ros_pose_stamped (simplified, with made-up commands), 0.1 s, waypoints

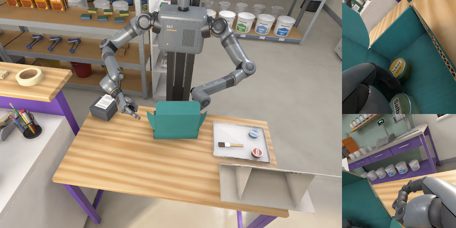R 577 -163 962, -9 88 -47, 100 7 -6, 0, tips 35 77 94, 30 110 121, 6 41 65, -13 38 60. L 569 78 825, 17 8 -98, -46 89 -1, 61, tips 17 -8 123, 27 -85 125, 6 -85 125, -13 -41 66. Base. Camera 1311 75 1752, -68 -6 -73, -13 99 3
right_pose: {position: {x: 0.5767, y: -0.1633, z: 0.9619}, orientation: {x: -0.596, y: -0.618, z: -0.332, w: 0.391}}
right_gripper: {position: 0.0000}
right_thumb: {thumb_x: 0.0354, thumb_y: 0.0771, thumb_z: 0.0943}
right_index: {index_x: 0.0295, index_y: 0.1101, index_z: 0.1207}
right_middle: {middle_x: 0.0056, middle_y: 0.0406, middle_z: 0.0645}
right_ring: {ring_x: -0.0130, ring_y: 0.0375, ring_z: 0.0596}
left_pose: {position: {x: 0.5687, y: 0.0779, z: 0.8248}, orientation: {x: -0.235, y: 0.967, z: 0.018, w: 0.094}}
left_gripper: {position: 0.0612}
left_thumb: {thumb_x: 0.0165, thumb_y: -0.0077, thumb_z: 0.1234}
left_index: {index_x: 0.0271, index_y: -0.0854, index_z: 0.1246}
left_middle: {middle_x: 0.0056, middle_y: -0.0854, middle_z: 0.1246}
left_ring: {ring_x: -0.0132, ring_y: -0.0406, ring_z: 0.0661}
base: {forward: 0.0000, left: 0.0000, turn_left: 0.000}

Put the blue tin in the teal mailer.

right_pose: {position: {x: 0.5772, y: -0.1633, z: 0.9621}, orientation: {x: -0.597, y: -0.616, z: -0.334, w: 0.389}}
right_thumb: {thumb_x: 0.0355, thumb_y: 0.0771, thumb_z: 0.0943}
right_index: {index_x: 0.0293, index_y: 0.1096, index_z: 0.1206}
right_middle: {middle_x: 0.0056, middle_y: 0.0406, middle_z: 0.0644}
right_ring: {ring_x: -0.0128, ring_y: 0.0376, ring_z: 0.0595}
left_pose: {position: {x: 0.5624, y: 0.0762, z: 0.8710}, orientation: {x: -0.235, y: 0.967, z: 0.018, w: 0.094}}
left_gripper: {position: 0.0635}
left_thumb: {thumb_x: 0.0165, thumb_y: -0.0067, thumb_z: 0.1234}
left_index: {index_x: 0.0275, index_y: -0.0858, index_z: 0.1245}
left_middle: {middle_x: 0.0056, middle_y: -0.0874, middle_z: 0.1246}
left_ring: {ring_x: -0.0134, ring_y: -0.0408, ring_z: 0.0662}
base: {forward: 0.0003, left: 0.0000, turn_left: 0.000}
